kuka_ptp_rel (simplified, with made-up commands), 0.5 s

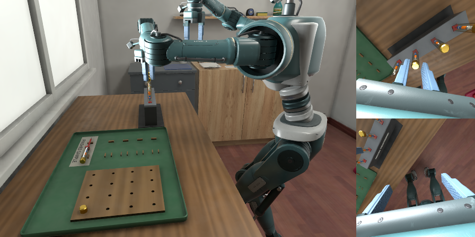R joints 103 10 -68 85 -78 115 -100, 417 -2 331, 0 0 -100, 0 -100 0, 110. L joints 90 37 -79 85 -91 101 -138, 521 198 187, 0 0 -100, -10 -100 0, 27. Torso joints 379. Base. Camera -187 1048 442, 51 -77 -38, -84 -55 0

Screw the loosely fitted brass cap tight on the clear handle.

R: PTP_REL {A1 0.53, A2 -0.07, A3 -0.13, A4 -0.39, A5 0.39, A6 0.04, A7 -0.15}
L: PTP_REL {A1 1.31, A2 0.26, A3 -1.35, A4 0.06, A5 1.02, A6 -0.62, A7 58.04}
SET_torso({t1 -3.0})
